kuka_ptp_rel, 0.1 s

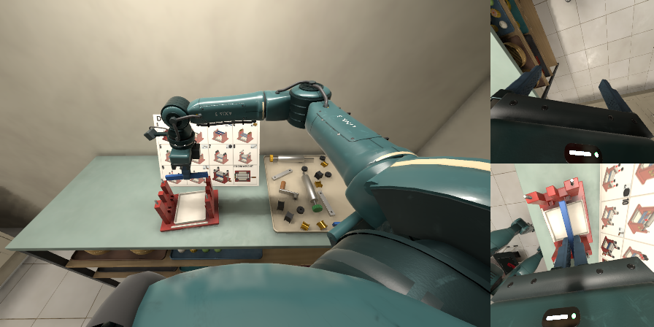R joints 90 26 -93 89 -89 79 -3, 504 -67 180, 5 13 -99, 91 -42 -1, 8. L joints 96 102 -83 129 -83 100 -123, 274 420 252, 0 0 -100, -50 87 0, 110. Torso joints 451. Base. Head -31 43. Camera 100 -42 564, 62 -38 -69, -52 -86 0

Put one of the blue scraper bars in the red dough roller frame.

R: PTP_REL {A1 -1.89, A2 -0.65, A3 -0.99, A4 -0.85, A5 -1.66, A6 -1.89, A7 -0.17}
R: GRIP(0.1)
L: PTP_REL {A1 -0.02, A2 -0.01, A3 -0.02, A4 0.05, A5 -0.03, A6 -0.03, A7 0.05}
